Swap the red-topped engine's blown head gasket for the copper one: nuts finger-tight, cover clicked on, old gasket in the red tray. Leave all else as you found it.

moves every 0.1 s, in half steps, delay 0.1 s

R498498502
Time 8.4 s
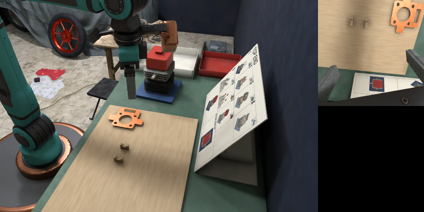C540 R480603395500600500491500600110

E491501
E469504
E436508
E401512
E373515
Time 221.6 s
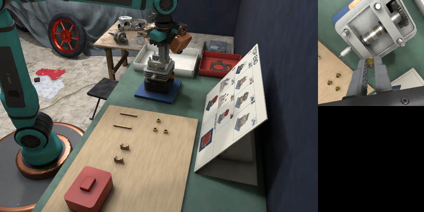C540 R504626471500600500576500565012

R499502502500646500500
R499502502500644500500
R498502502502644500500
R498502502502644500500
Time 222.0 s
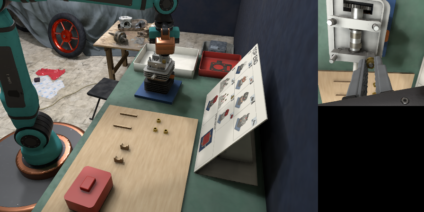C540 R504626471500600500600500491012

R498502502502646500500
R498502501501638502500
R498502501501624502500
R499502501501592501500
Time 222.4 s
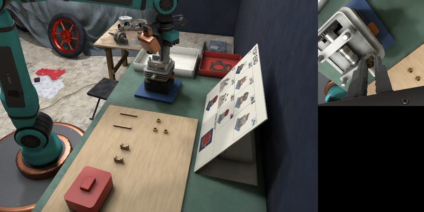C540 R504626471500600500565499424012

hold
R499500502500524500500
hold
hold
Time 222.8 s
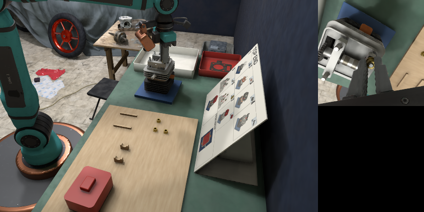C540 R504626471500600500538500407012

hold
R498498499
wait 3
R497498501500500500514
R497498501500500500509
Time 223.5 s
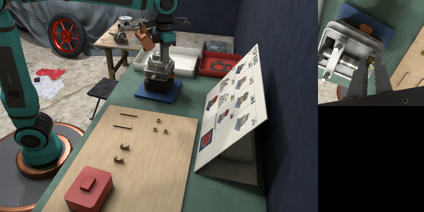C540 R504626471500600500537500407025

hold
hold
R498498499500492500500
R498498499500456500500
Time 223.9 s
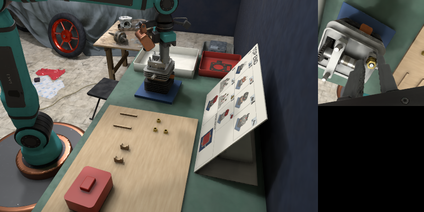C540 R504627472500600499537500407021

R500500500500412500500
R497498501500376500500
R497496501500360500500
R497494500501354499500
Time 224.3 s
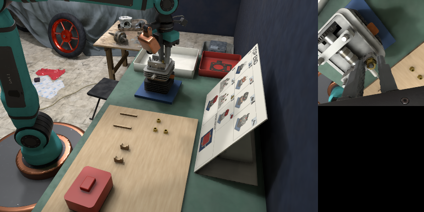C540 R505627472500600500575500434021

R497496500502354499500
R497496499500354500500
R498498500500354500500
R498498500500354500500
